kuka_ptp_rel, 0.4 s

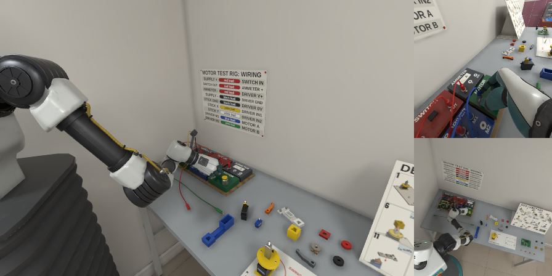R joints -8 33 81 -21 -78 157, 321 -615 67, 48 -46 -75, -69 -72 0, 0, tips 15 35 125, 16 57 126, 7 44 67, -10 42 60, -21 40 54. Torso joints 452. Base. Camera -463 -476 580, 91 -11 -41, -15 -99 -7

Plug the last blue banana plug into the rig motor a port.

PTP_REL {A1 0.07, A2 -0.16, A3 -0.35, A4 -0.17, A5 0.28, A6 0.09}
GRIP(0.0)
